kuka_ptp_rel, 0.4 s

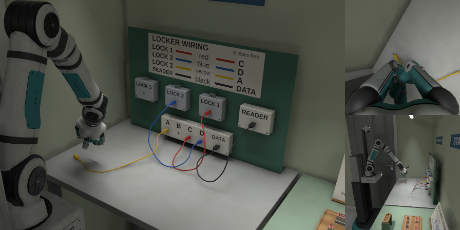R joints -15 17 128 84 25 57, 542 240 101, 36 53 -77, -35 -69 -63, 33, tips 0 20 122, -21 6 83, 16 21 147, -16 22 147, 11 14 100. Torso joints 613. Base. Camera -394 -711 788, 77 48 -41, 53 -85 1

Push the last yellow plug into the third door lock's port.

PTP_REL {A1 -0.48, A2 2.00, A3 -0.64, A4 2.49, A5 -0.13, A6 -2.42}
GRIP(37.8)
SET_thumb({thumb_x 0.0, thumb_y 0.0, thumb_z -1.3})
